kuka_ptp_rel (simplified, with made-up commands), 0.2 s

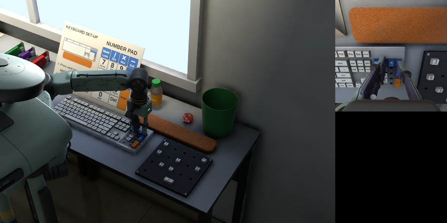R joints -61 94 84 112 -96 -94 -61, 682 43 844, 0 0 -100, 18 -98 0, 28. Torso joints 617. Base. Camera -333 -977 2169, 57 50 -65, 66 -75 1

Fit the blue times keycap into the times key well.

PTP_REL {A1 0.56, A2 1.28, A3 0.12, A4 -0.18, A5 0.13, A6 -1.38, A7 -0.35}
